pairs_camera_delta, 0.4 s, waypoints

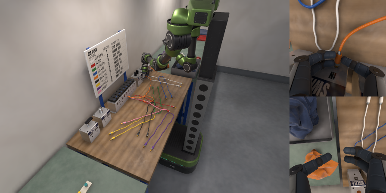R 276 -401 1779, 12 81 58, -41 57 -71, 26, tips 0 -22 130, 12 21 131, -12 21 131. L 18 -212 1767, 14 60 79, -42 76 -50, 11, tips 0 15 129, 12 -12 130, -12 -14 131. Base. Camera 969, -3 -78 -62

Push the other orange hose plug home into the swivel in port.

R: position x=+1 y=+0 z=+0 rotation rx=+0.0 ry=+0.0 rz=+0.0 grip=+1 thumb thumb_x=+0 thumb_y=+0 thumb_z=+0 index index_x=+0 index_y=+1 index_z=+0 middle middle_x=+0 middle_y=+1 middle_z=+0 | L: position x=+7 y=+2 z=-2 rotation rx=-0.1 ry=+0.1 rz=-0.1 grip=+3 thumb thumb_x=+0 thumb_y=+2 thumb_z=+0 index index_x=+0 index_y=-1 index_z=+0 middle middle_x=+0 middle_y=+0 middle_z=+0 | base forward=+0 left=+0 turn_left=+0.0
